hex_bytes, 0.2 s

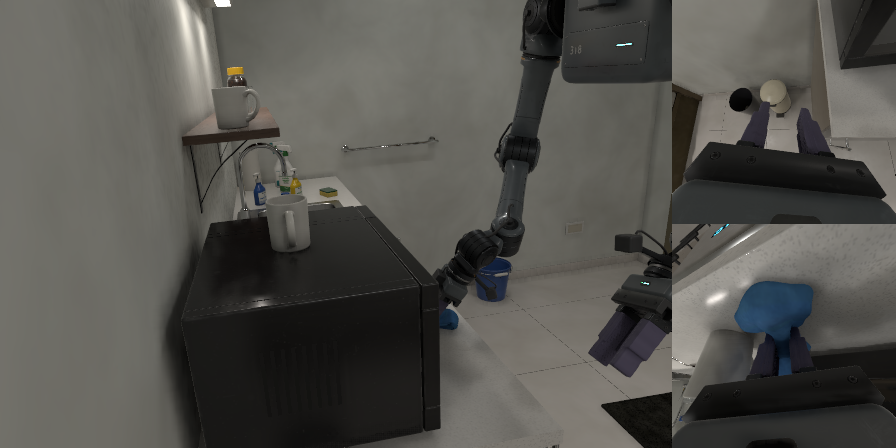R 186 570 1024, -52 84 17, -10 13 -99, 20. L 345 390 544, -67 70 -26, -3 31 95, 40. Base. Camera 1509, -2 30 95, 100 8 0

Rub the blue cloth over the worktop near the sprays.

800800800800800800DFE800800800800800800932800800800
